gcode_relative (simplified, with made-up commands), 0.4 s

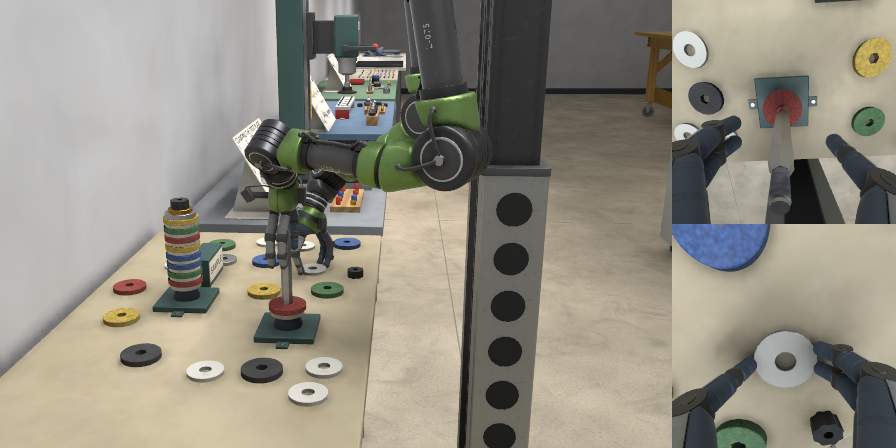R 298 -300 16, -1 0 -100, -62 -79 1, 59, tips 0 -38 145, 12 39 146, -12 39 146. L 305 43 171, 0 0 -100, -15 -99 0, 90, tips 0 54 145, 12 -53 147, -12 -53 147. Base. Camera 82 1358 631, 9 -95 -29, -100 -9 -1

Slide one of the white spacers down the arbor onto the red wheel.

T1 G91 G1 X0.0 Y0.0 Z0.0 A0.0 B0.0 C0.0 S44.7
T2 G91 G1 X1.8 Y1.1 Z69.5 A0.0 B0.2 C0.3 S90.2
